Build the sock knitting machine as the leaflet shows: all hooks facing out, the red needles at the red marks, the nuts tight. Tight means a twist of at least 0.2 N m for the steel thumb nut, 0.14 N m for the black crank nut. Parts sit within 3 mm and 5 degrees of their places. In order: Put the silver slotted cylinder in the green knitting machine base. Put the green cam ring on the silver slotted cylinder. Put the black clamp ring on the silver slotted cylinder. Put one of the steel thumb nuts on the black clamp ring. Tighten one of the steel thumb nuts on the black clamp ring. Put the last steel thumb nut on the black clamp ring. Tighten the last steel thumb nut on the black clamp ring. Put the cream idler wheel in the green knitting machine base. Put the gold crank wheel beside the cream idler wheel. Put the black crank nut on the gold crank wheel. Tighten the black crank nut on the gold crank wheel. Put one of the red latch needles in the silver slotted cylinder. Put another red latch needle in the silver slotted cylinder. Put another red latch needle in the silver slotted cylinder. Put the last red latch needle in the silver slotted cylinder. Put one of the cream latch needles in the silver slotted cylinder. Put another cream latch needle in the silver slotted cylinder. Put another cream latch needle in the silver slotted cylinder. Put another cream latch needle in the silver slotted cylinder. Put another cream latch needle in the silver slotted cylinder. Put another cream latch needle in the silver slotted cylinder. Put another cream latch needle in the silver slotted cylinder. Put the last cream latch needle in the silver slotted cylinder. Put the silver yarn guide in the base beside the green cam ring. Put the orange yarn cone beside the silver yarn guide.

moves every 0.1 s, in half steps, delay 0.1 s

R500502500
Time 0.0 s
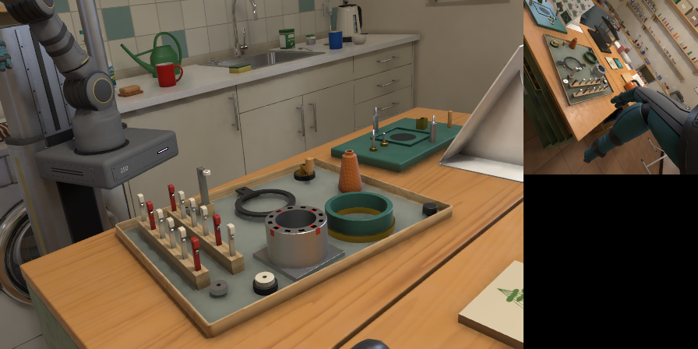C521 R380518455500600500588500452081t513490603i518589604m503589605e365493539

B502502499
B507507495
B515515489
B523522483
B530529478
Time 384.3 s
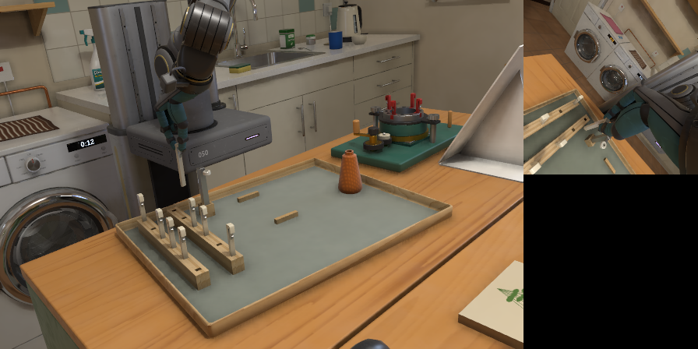C521 R457556447500600500423500564002t512528605i513548606m506538553e473499509

R569442524500432500500
R584472529500430500500m500500501
R596490535500426500500
R602498540500422500500
R603500542500420500500
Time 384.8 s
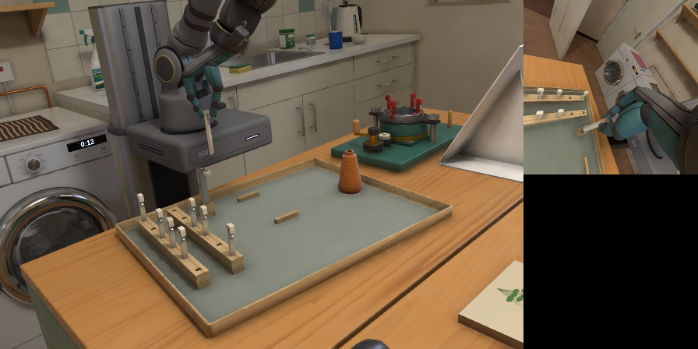C521 R472546453501600500402501521002t513528604i513548606m506538554e475489523

R599500543500418498500
R597500543500418498500
R595502545500418498500
R593502547498418498500
R589502547498418498500
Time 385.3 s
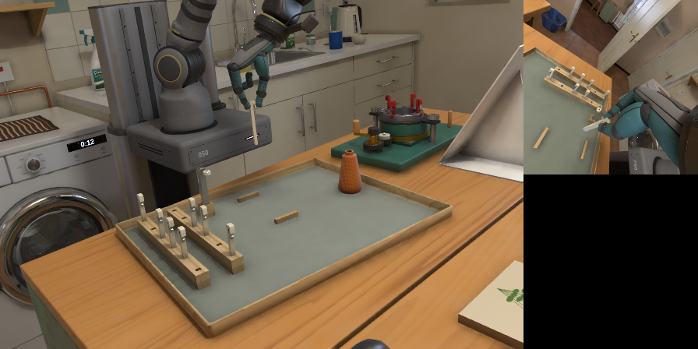C521 R491546461501600500406501467002t513528604i513548606m506538554e473483535

R585502547498418498500
R583502549498418498500
R583504551498418498500
R583504553498418498500
R581502556498418500500
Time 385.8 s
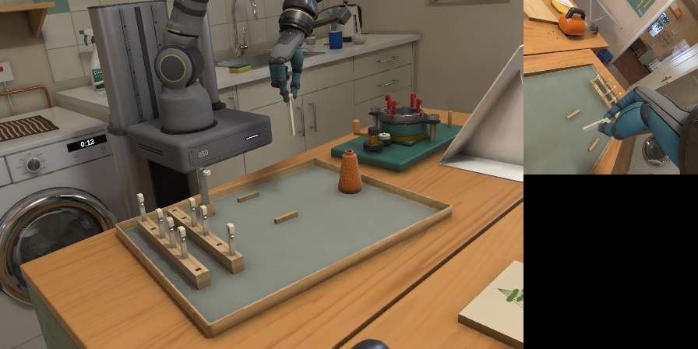C521 R508546470502600500437501422002t513528604i513548606m506538554e466478543

R579502558498418500500
R575502558498418500500
R573502560498418498500
R574502562498418498500
R570500566498418498500
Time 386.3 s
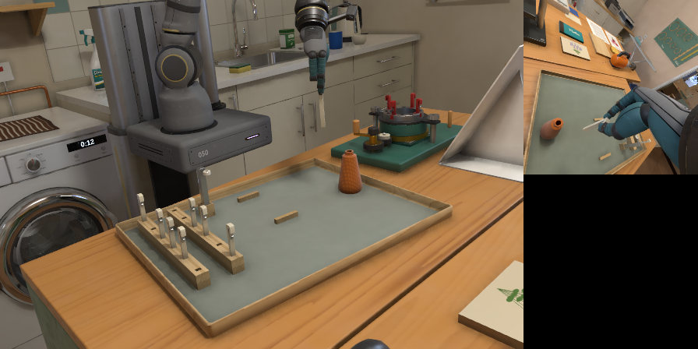C521 R523546481503600499488500401002t513528604i513548606m506538554e460475546

R568500570498418498500
R566500572498418498500
R566500572498418498500
R564500576498418500500
R561498579498418500500
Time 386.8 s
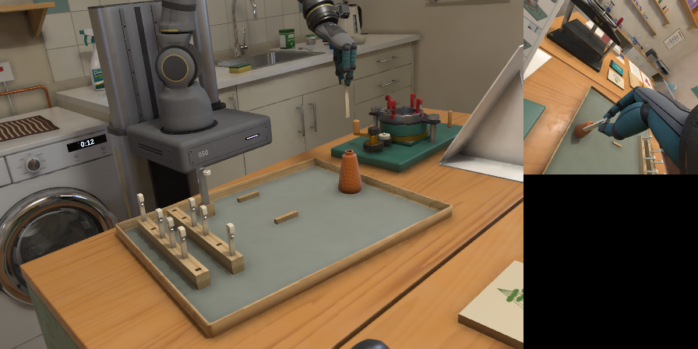C521 R537546495503600499542498409002t513528604i513548606m506538554e455474548

R561500583498418498500
R561500587498418498500
R561500591498418498500
R561500595498418498500
R564502599498418498500
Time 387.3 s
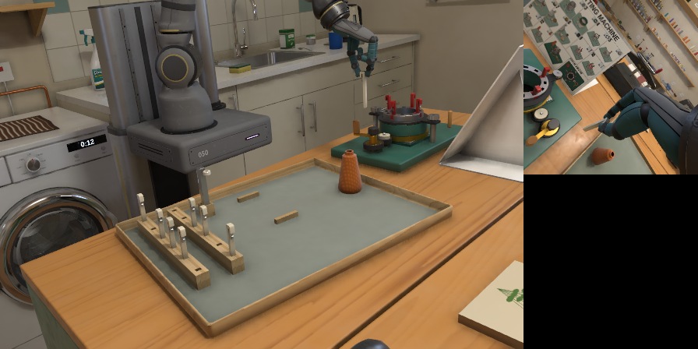C521 R549545511503600499583497445002t513528604i513548606m506538554e454474548

R568504602498418498500
R568508608498420498500
R564514607498424498500
R553532595500432498500
R542552576500440500500
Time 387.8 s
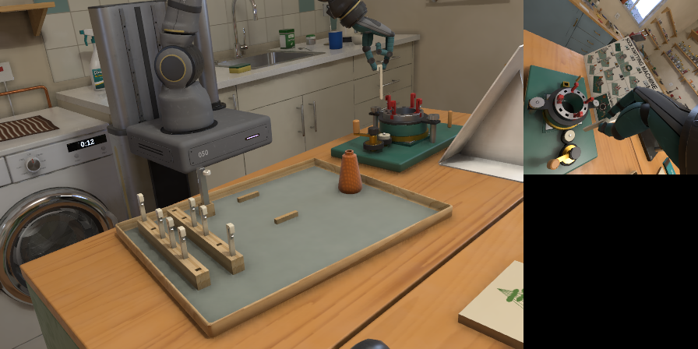C521 R562546531504600498600496495002t513528604i513548606m506538554e461476548

R527562549500456500500
R514560527500468500500
R505544512
hold
R500512500
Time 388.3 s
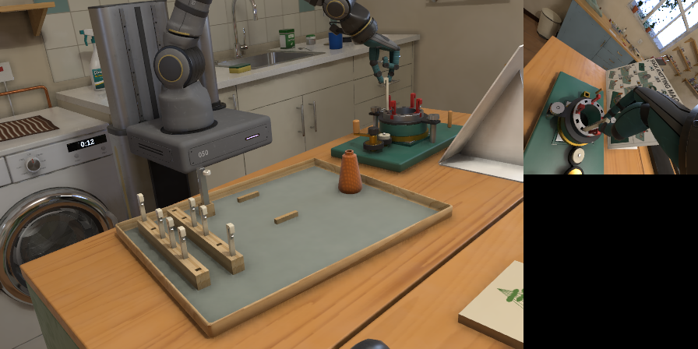C521 R566556539504600499598496521002t513528604i513548606m506538554e469479545

hold
hold
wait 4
R502502502
R506504502502500502500
R506504502
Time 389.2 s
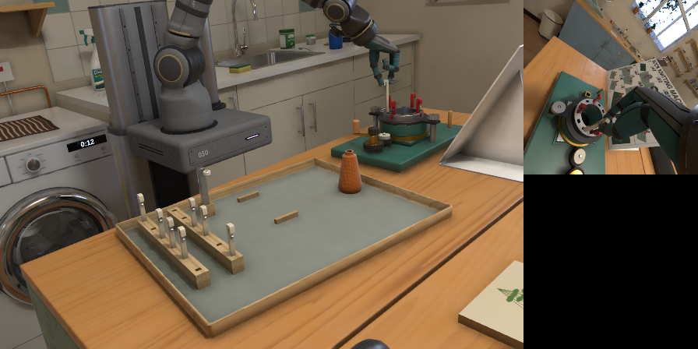C521 R567557540504600499598496521002t513528604i513548606m506538554e470479544

hold
R500510500500500500500
R498516500
R498516500
R500512500
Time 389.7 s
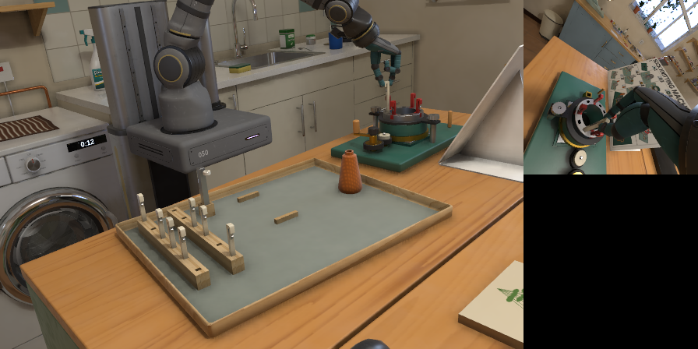C521 R567558540504600500598497521002t513528604i513548606m506538554e471480544

hold
hold
hold
hold
R500514498
R500528498
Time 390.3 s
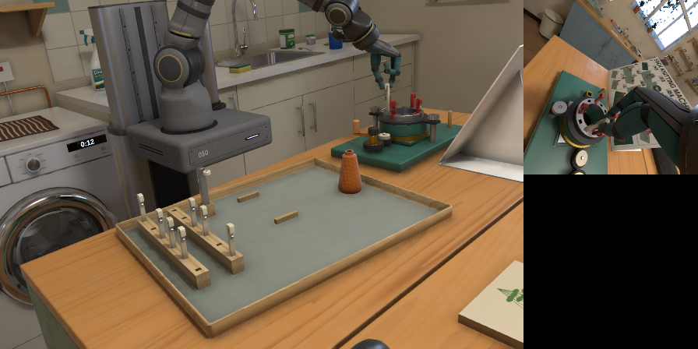C521 R567559540504600500598496521002t513528604i513548606m506538554e471480544

R500542498
R502548498
R502548498
R500542498
R500530498
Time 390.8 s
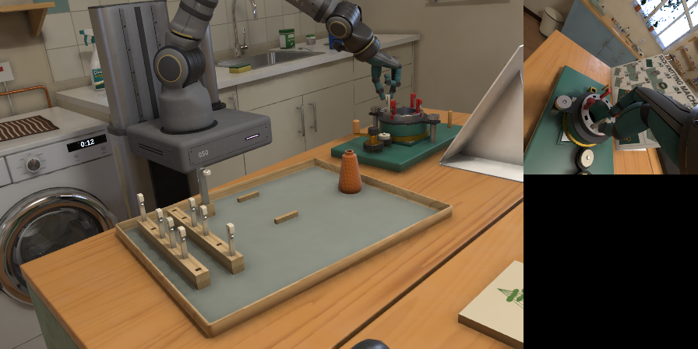C521 R568567540504600500598497521002t513528604i513548606m506538554e474482542

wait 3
Rt501505499i501494498
Rt500502500i500498500
Rt500499500i500501500
Rt500499500i500501500
Rt500498500i500502500
Rt500498500i500503500
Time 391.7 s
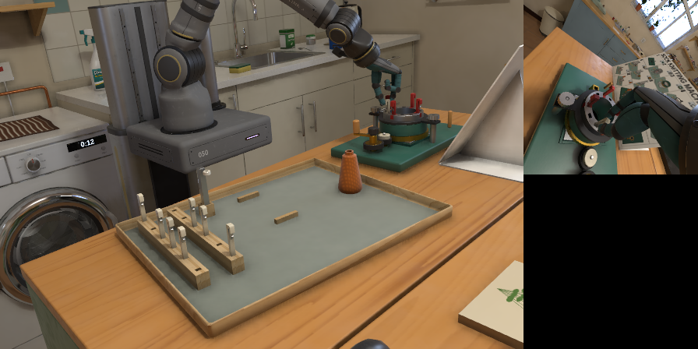C521 R568569540504600500598496521004t512527605i513549606m506538554e475483541

Rt500495500i499507500m500500501
Ri499507499m500499504
Rt500497500m500500504
Ri500502500
Rm499501503
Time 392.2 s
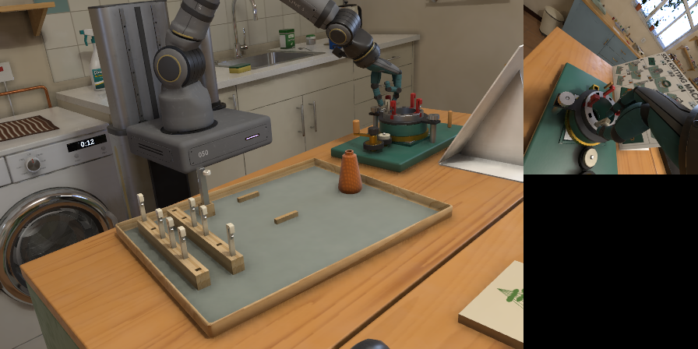C521 R568570540504600500598496521012t512522605i513556605m506537557e475483541

hold
Rm500500502
hold
Rm500500501
Rm500500501
hold
R498498500m500500501
R498482498500502500500
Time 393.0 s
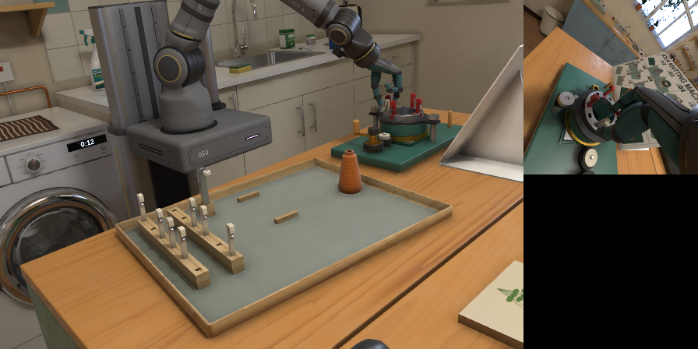C521 R568570540504600500598496521013t512521605i513557606m505537561e475483541

R494464494500508500500m500499501
R479452485500518500500
R462450472502530500500
R435458454502546500500
R414468439502560500500
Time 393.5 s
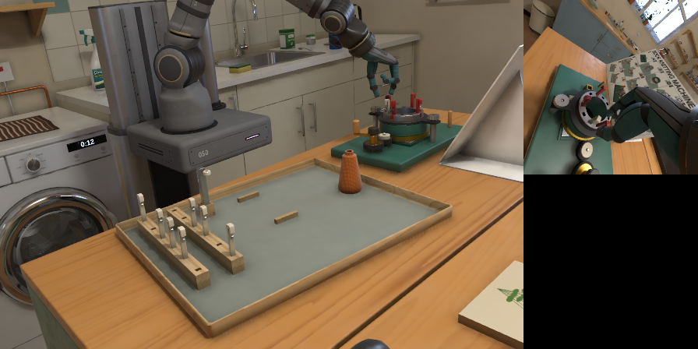C521 R564562537504600500599496511013t512521605i513557606m505536562e471480544

R400482432502572502500
R396494428504578502500
R400500428504580502500
R404502429504580500500
R408502431502580500500
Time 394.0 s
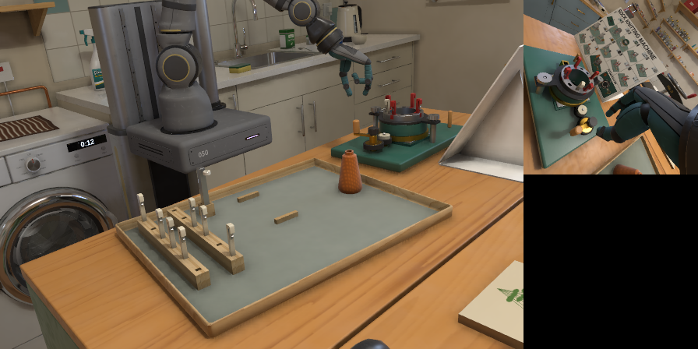C521 R545559525503600501593497464013t512521605i513557606m505536562e455474549

R410504433500582500500
R412502433500584500500
R414502433500584502500
R416502433500584502500
R418502435500584502500
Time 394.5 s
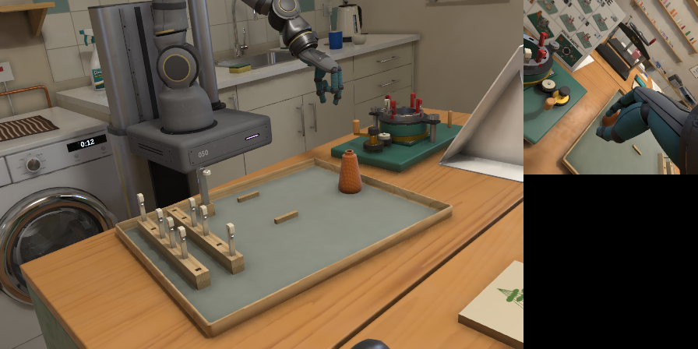C521 R528559513503600501561499421013t512521605i513557606m505536562e444473549

R418502439500584502500
R419502440500584502500
R419502442500584502500
R419502442500584502500
R419502444500584502500
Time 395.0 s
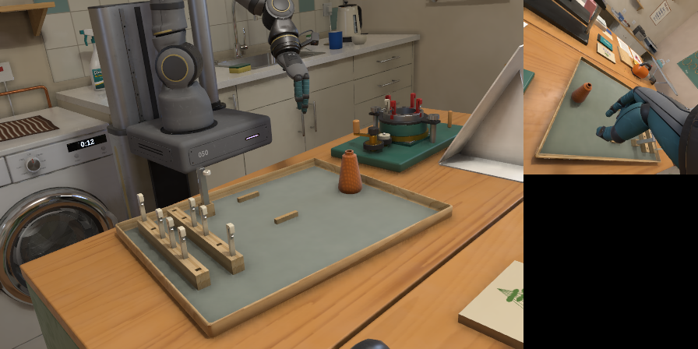C521 R512560501503600500510500401013t512521605i513557606m505536562e442473549

R419502444502584502500
R421502444502584502500
R423502442502582502500
R425502442500582502500
R427502444500582504500i500501500
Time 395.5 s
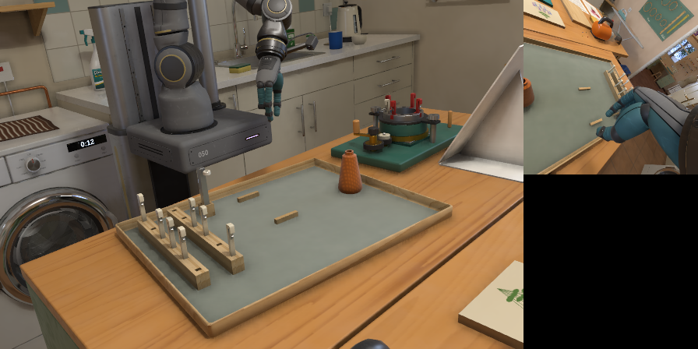C521 R497559491503600500456501410013t512521605i513557606m505536562e445473548

R427502444502582502500
R425500444502582502500
R421500442502582502500
R417500441500582502500e549510475
R417500441500582502500
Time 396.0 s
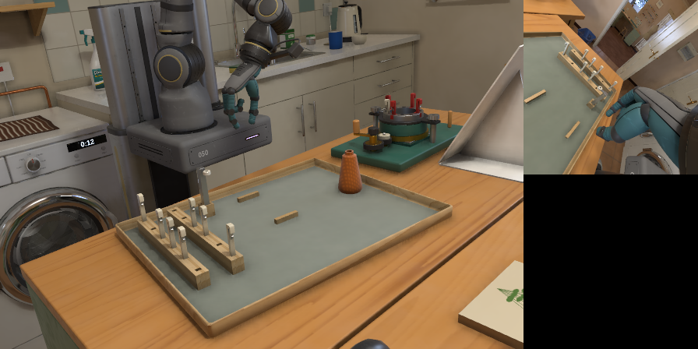C521 R482559480502600500415502447013t512521605i513558606m505536562e452474545

R417500443500582502500
R415500441500582502500
R412500439500582502500
R410500437500582502500
R410502435500582500500
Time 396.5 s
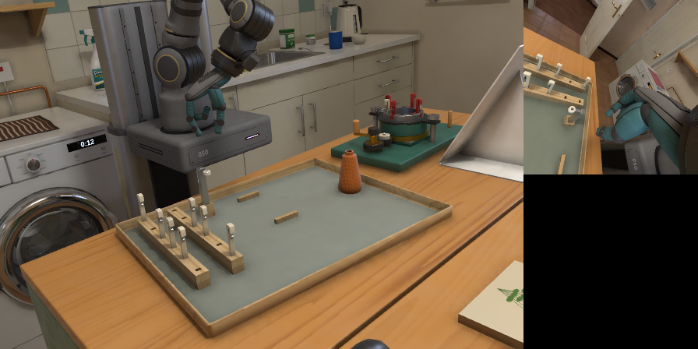C521 R465559469501600500400501500013t512521605i513558606m505536562e462477537

R408504433500582500500
R404508431500582500500
R400520430500580502500
R400534432500578502500
R413558441500572502500
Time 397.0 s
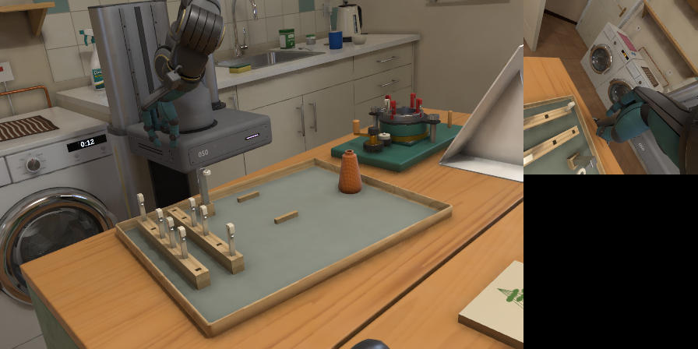C521 R447560456500600500415500553013t512521605i513558606m505536562e469487521

R429576452500564500500
R452580467498550500500
R473572480498536500500
R489550489
hold
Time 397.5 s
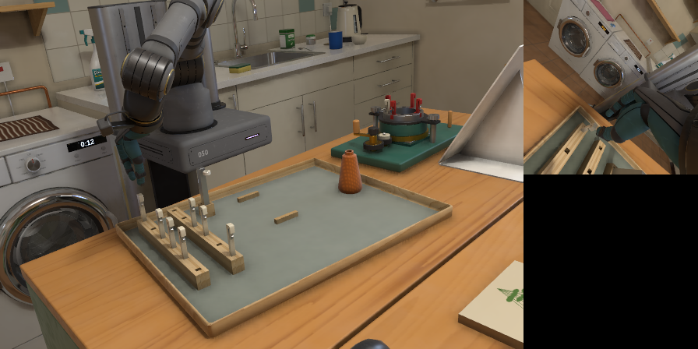C521 R435573448500600500441500581013t512521605i513558606m505536562e466502502

R500514498
R500506500
hold
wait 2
R504512500
R506522498502502500500
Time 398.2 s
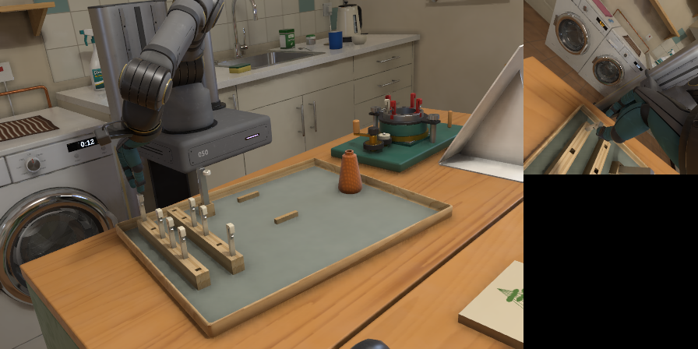C521 R435575447500600500443500582013t512521605i513558606m505536562e466504501

R506530498
R504530498
R502522498
hold
R500506500
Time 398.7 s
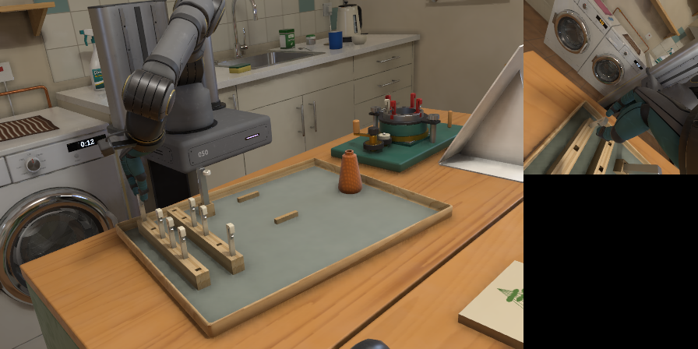C521 R436580447500600501443499582013t512521605i513558606m505536562e466507499

Rt500504500i500495500
Rt500506500i500493500
Rt500506500i500493500
Rt500506500i500493500
Rt500506500i501493500
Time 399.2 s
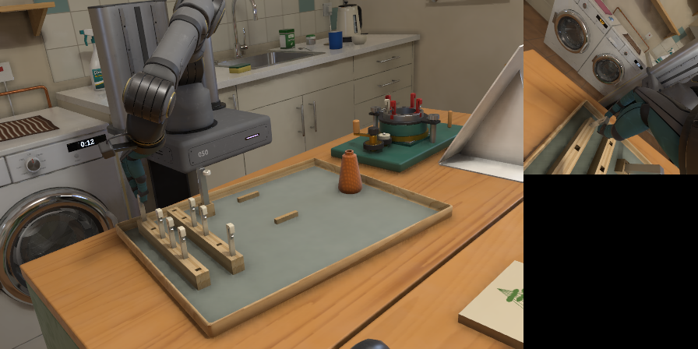C521 R436580447500600501443499582005t512526605i513552606m505536562e466507499

Rt500504499i501493499
Rt501505498i501493497
Rt501509497i502490496m500500498
Rt501512496i502488495m500500497
hold
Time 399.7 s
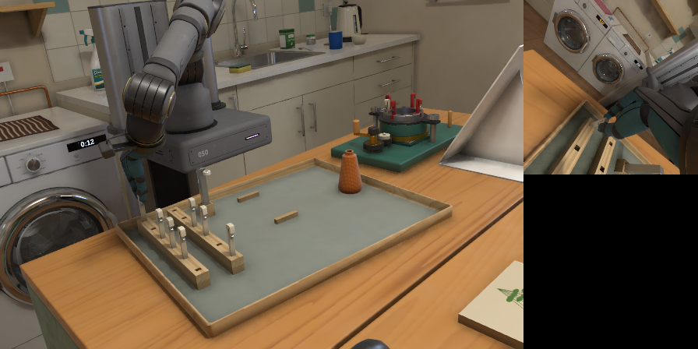C521 R436580447500600501443499582001t513528605i513548606m505536562e466507499

Rm500500497
hold
Rm500500497
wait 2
R500480500t501510496i502490496m500500498
R500458498500498500500t501509497i502491497m500500498
R498434500500496500500m500500498
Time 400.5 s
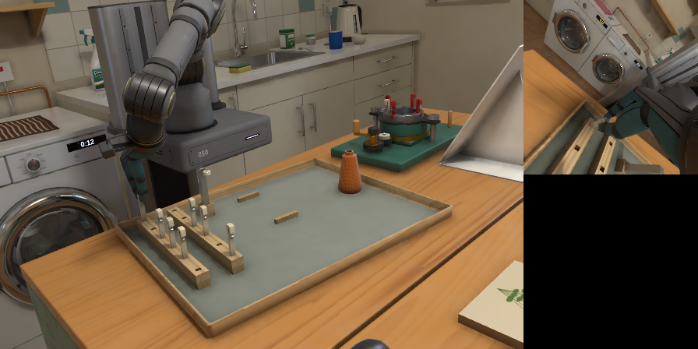C521 R436580447500600501443499582001t513529605i513548606m505537556e466507499

R498418502500490500500t501508497i501492497m500501498
R504396508500476500500t501508498
R515378513500460500500
R527366522500446498500i501492498
R540366534500436498500t501508498i501493498
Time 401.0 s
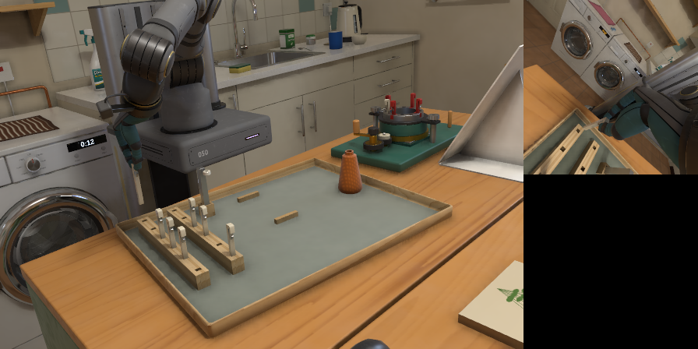C521 R436563448500600500435500576002t513528604i514548605m506538553e466498505

R555388545500434500500
R567416554500432500500
R584450565500430500500m500500501
R596476575500426500500t501507498
R607492580500422500500
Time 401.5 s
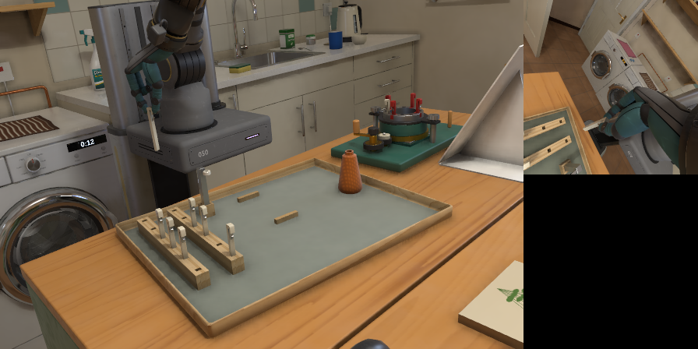C521 R447542456501600499409501541002t513529604i513548606m506538553e465483525

R609498582500420500500
R609500580500418500500
R605500578500418500500
R605502578500418500500
R603504578500416498500
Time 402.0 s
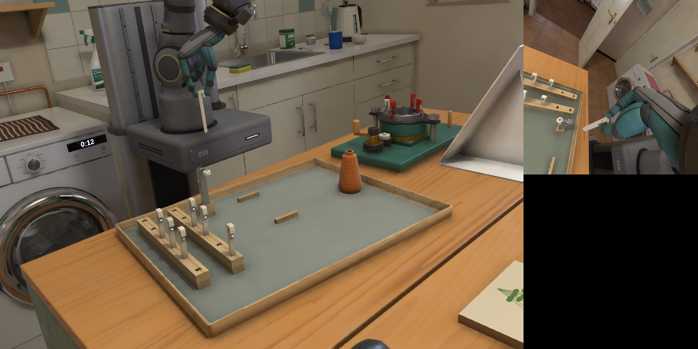C521 R468540471501600499401501489002t513529604i513548606m506538554e454474542

R601504578500416498500
R596502577500416498500
R594502575498418500500
R592502575498418500500
R594502575498416500500
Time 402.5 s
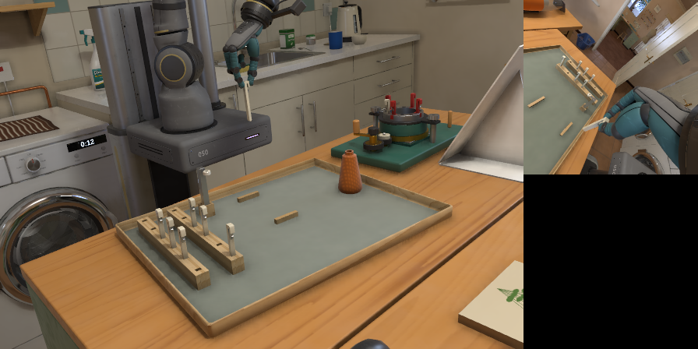C521 R488540486501600499422500437002t513529604i513548606m506538554e443473548

R594502575500416500500
R594504575500416500500
R596504577500416498500
R596502577498418498500
R599500579498416498500
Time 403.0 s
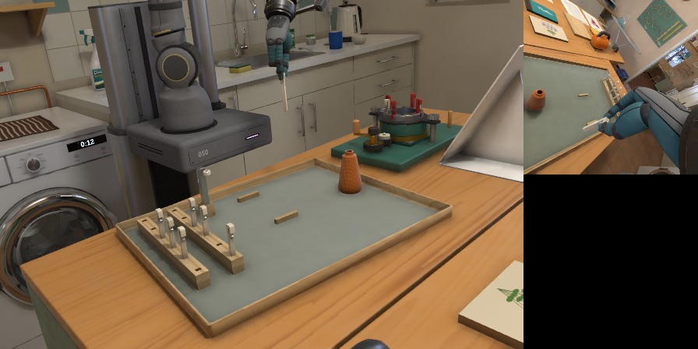C521 R506541501502600499468499405002t513529604i513548606m506538554e439473549

R603500580498416500500
R605502582498416500500
R607502582498416500500
R607500584498416500500
R611500584498416500500
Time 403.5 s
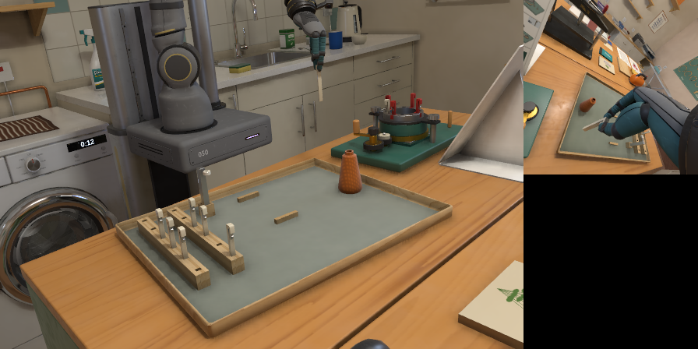C521 R526541516502600498524498403002t513529604i513548606m506538554e442473550

R615500586498418498500
R619500587498418498500
R621504591498420498500
R615518588498424500500
R607536578498432500500
